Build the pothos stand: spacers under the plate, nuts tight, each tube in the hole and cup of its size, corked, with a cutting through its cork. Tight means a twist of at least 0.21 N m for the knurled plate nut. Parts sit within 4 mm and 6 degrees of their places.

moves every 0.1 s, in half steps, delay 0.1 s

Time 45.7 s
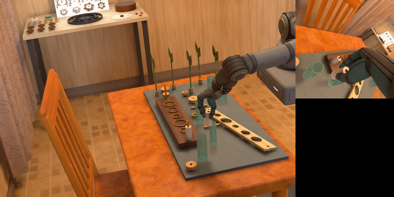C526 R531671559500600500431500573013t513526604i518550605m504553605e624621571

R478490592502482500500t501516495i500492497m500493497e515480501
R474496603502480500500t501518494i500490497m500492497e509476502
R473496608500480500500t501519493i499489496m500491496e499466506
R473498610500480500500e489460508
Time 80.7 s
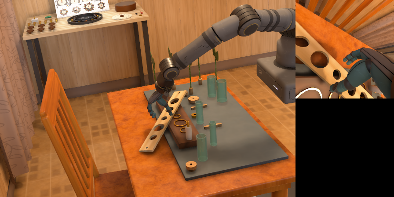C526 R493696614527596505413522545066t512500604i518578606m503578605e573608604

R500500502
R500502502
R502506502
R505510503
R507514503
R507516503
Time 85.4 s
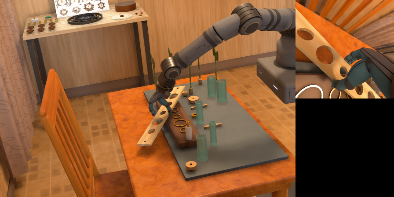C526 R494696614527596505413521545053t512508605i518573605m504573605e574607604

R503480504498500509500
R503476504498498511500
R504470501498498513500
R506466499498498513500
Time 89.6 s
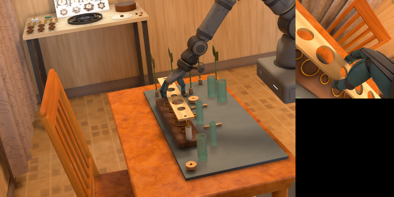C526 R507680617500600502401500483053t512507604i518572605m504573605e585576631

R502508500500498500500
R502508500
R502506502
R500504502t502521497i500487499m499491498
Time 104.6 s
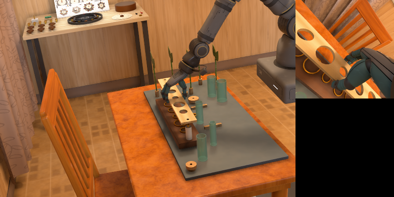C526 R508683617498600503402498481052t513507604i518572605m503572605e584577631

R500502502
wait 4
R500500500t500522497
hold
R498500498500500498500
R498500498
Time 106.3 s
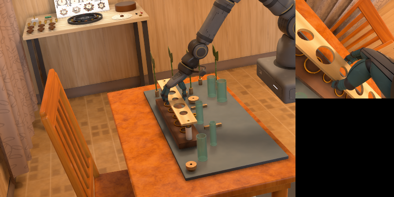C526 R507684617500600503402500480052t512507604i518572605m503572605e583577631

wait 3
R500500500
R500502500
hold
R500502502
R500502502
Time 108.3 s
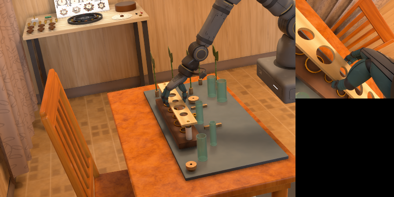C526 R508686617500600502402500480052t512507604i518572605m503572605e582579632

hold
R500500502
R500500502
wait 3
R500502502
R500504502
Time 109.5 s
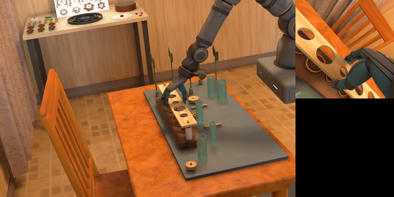C526 R508688617500600501402500480052t512507604i518572605m503572605e581579632

R500508502
R500510502
R501506504
hold
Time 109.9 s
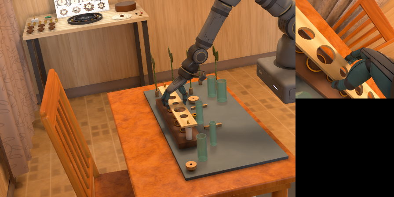C526 R507689617500600501402501480052t512507604i518572605m503572604e580580632

R500502502
hold
hold
R502500502
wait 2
Rt500516498i500490500m500493499
Rt500505500i500497500m500498500
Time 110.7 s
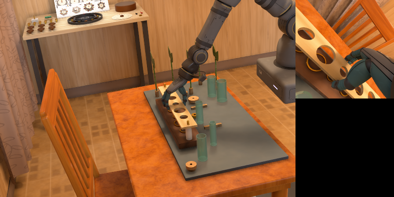C526 R508690617500600501402500480052t512507604i518572605m503572604e580581632

Rt500499500i500501500m500501500
Rt500498500i500501500m500501500
Rt500498500i500501500m500501500
Rt500498500i500501500m500502500
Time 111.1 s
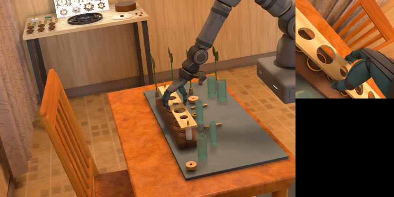C526 R508690617500600502402501480056t512506604i518575605m503575604e580581632

Rt500493500i500505500m500505500
Rt500494500i500506500m500506501
Rt500496500i500504500m500503501
Rt500499500i500499500m500499500
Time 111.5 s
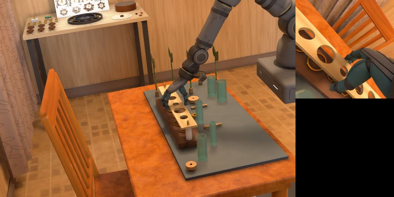C526 R508690617500600501402501480066t512500604i518579605m503579605e580581632

Ri500498500
Rt500501500
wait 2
R500496500
R500492500
R500484500498500500500
R500478500
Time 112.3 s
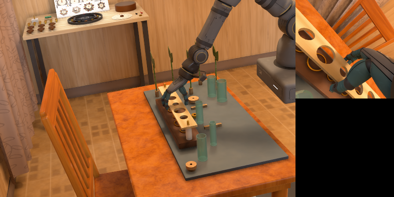C526 R508689617500600501402501480066t512500604i518579605m503579605e580580632

R498468500
R498464500
R496464503498500500500
R499468504
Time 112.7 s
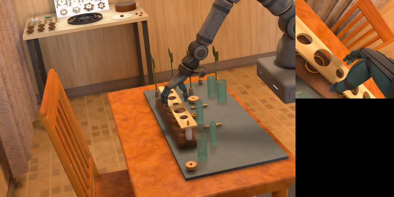C526 R508685617500600501402500480066t512500604i518579605m503579605e583578634

R499476504
R498484502
R498492502
hold
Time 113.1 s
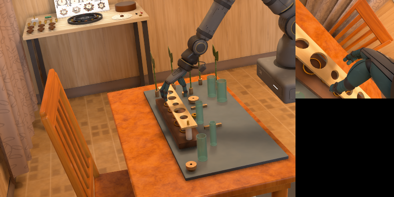C526 R508680617500600500402500480066t512500604i518579605m503579605e585576635

hold
hold
R502500502500504500500
R504500501500506500500t500501500
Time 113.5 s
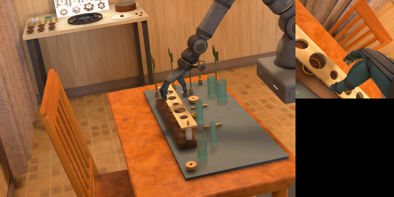C526 R507680618500600500402500480066t512500604i518579605m503579605e585576636

R507498503498514500500i500499500m500499500
R509498504498520500500t500502500i500498500m500497500
R514498507498528498500t500504500m500498500
R518498509498534498500t500510500i500494500m500496500
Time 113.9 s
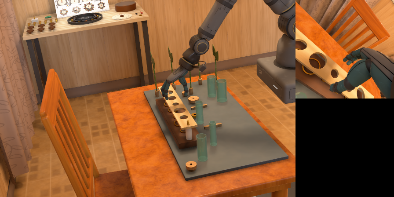C526 R509680618500600499401500489063t513501604i518577605m503577605e586575632

R522496510498538498500t500501500i499500500m500499500
R523496512498540500500t500506500i500496500m500496500
R523496514498542500500t500499500i500498500m500498500
R521496514498542500500t500501500i500498500m500498500
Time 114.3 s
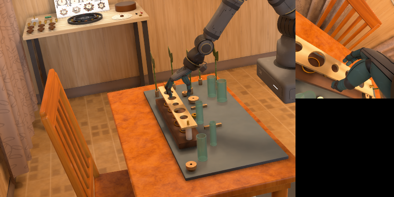C526 R513679620500600497401500511053t513508605i517574605m503574605e590574621

R521494514496542501500t500502500
R521494514498542502500t500508500i500496500m500498500
R521494514498542502500t501500500i501500500m500500501
R521496512498542502500t500505500i500496500m500497500
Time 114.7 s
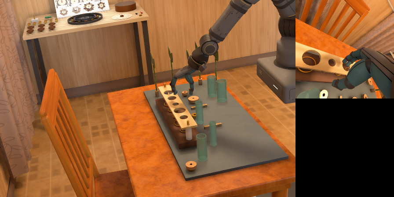C526 R516678622498600495407500536047t513511605i517571605m503572605e596575609

R520496510498542500500t500499500i500498500
R522498510498542500500t500502500i500499500m500499500
R522498510498542502500t500508499i500495500m500497500
R523498512498540502500t500502500i500496500m500495500e533542440
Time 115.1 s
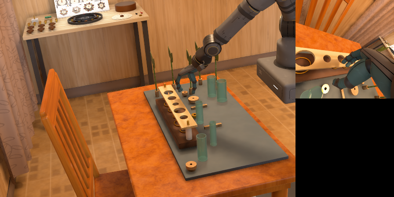C526 R520678623496600494419500558045t513512605i518569606m503570605e602580598

R523502514498536502500t500503500m500498500
R521510512498530502500t500498500m500499500
R517522511500524500500i500499500m500498500
R512532510500518500500
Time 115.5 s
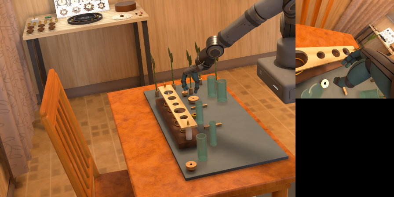C526 R524679625493600494433500574038t513515604i518565606m503567605e607586589

R507540507
R505546503
R502550502
R500552498
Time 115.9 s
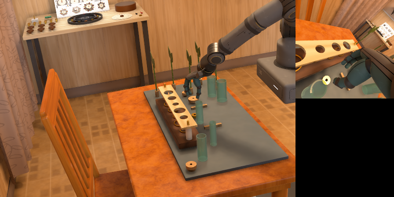C526 R526686626493600495437500578038t513514604i518565606m503565605e605591586

R500554498
R498552498
R498546500
R498536502
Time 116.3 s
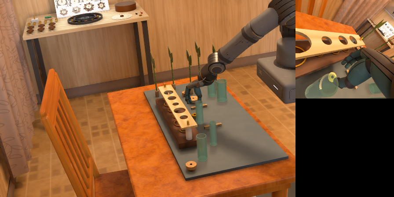C526 R525695626493600495437499578038t513514604i518565606m503565605e601596584

R498526502
R500516502
R498508502
hold
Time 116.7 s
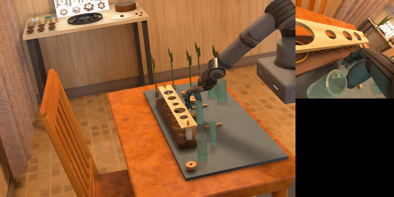C526 R525699626493600495437499578038t513514604i518565606m503565605e598599584

hold
R500500500
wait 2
R498502502
R498504502
R498510502
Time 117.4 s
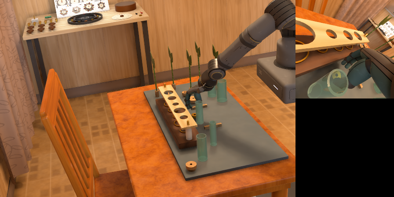C526 R525700626493600495437500578038t513514604i518565606m503565605e598599584

R498516500
R500520500
R500522502
R502522502
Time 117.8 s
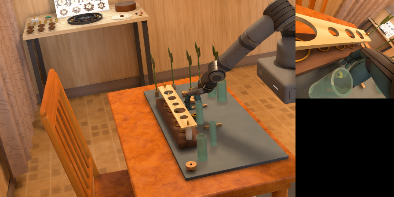C526 R525702626493600495437499578038t513514604i518565606m503565605e597601584

R500520502
R500518502
R500516502
R500514500
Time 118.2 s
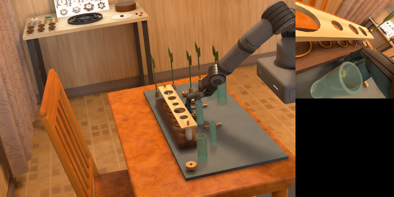C526 R525706626493600495437499578038t513514604i518565606m503565605e595603584

R500510500
hold
hold
Rt500502501i500497500m500498501
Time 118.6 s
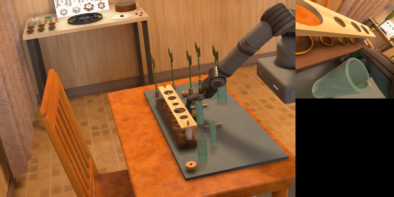C526 R525708625493600495437499578038t513514604i518565606m503565605e595605584

Rt500504501i500494500m500496501
Rt500505500i500494500m500496500
Rt500506500i500494500m500495500
Rt500506500i500494500m500495500
Rt500505500i500494500m500495500
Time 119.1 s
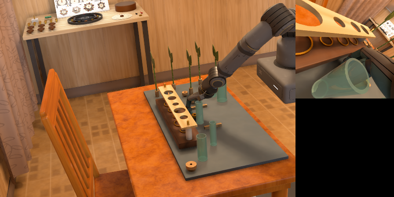C526 R525707626493600495437499578029t513519605i518558606m503563605e595605584

Ri500494500m500494500
Rt500500499i500499499
Ri500500499m500494499
Rm500493499
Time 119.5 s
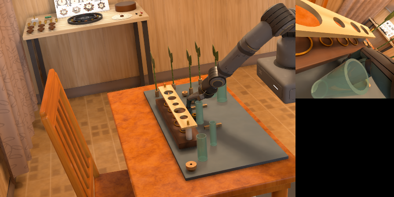C526 R525707626492600495437499578024t513521605i518554606m503563606e595605583

hold
Rm500494500
hold
Rm500494500
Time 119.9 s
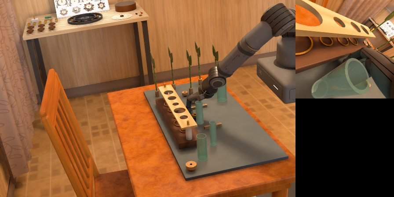C526 R525707626493600495437499578023t513521604i518555605m503559606e595605583

Rm500494499
R502502500m500493499
Rt500499500
R502496502t500502500i500499500m500498499
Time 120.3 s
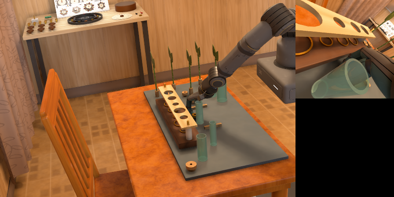C526 R525707626493600495437499578022t513521604i518555605m503557606e595605583

R502492502t500509498i500495499m501498499
R500484502t501516496i499491497m501496498
R500478502t501516495i499491497m501495498
R498470502t501515496i499491497m500493498
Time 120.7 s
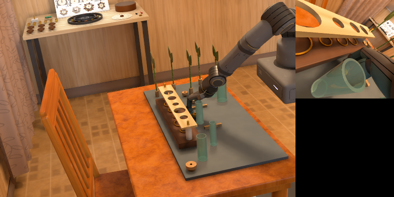C526 R526706626493600495437499578019t513523604i518553605m504556606e595603584

R498462502t501510498i500495499m500495499
R498454502m500495498
R500450502
R500448502i500494498
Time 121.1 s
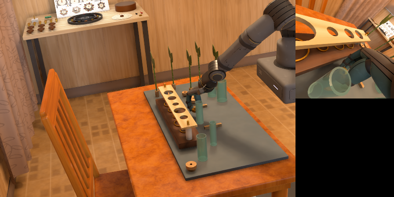C526 R525700626493600495437500578019t513523604i518553605m503556606e598599584

R500448500
R498446498
R496446501
R498446502
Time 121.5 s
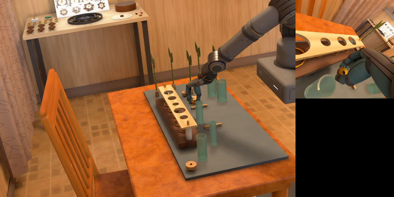C526 R526691626493600495437500578018t513523604i518552605m503556605e602594585

R499448504
R500450502
R498456500
R500468500
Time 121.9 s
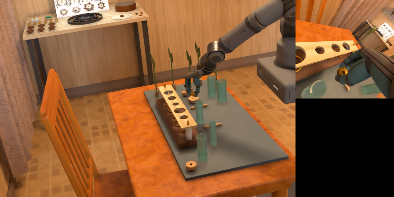C526 R525682626493600495437500578018t513523604i518552605m503556605e606590586

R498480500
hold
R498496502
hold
